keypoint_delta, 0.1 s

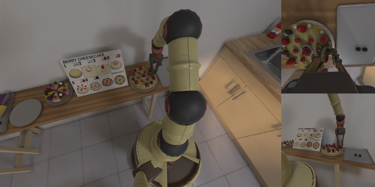R 112 779 653, 0 100 0, 96 0 29, 21. Base. Camera 865, 0 87 49, 100 0 0

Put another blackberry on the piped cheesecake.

R500509499487500495514500503 B500500500
